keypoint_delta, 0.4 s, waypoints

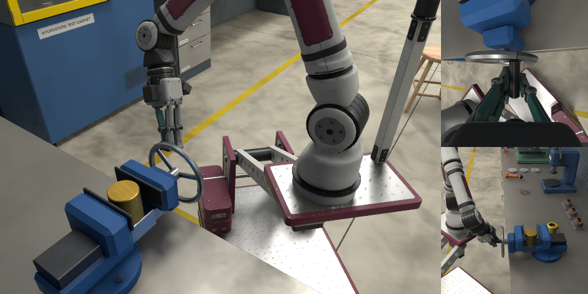R -118 503 710, 13 85 -50, -75 42 52, 16. Camera 1491, 0 59 81, 100 0 0

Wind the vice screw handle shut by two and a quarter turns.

R500592499487508509509495493
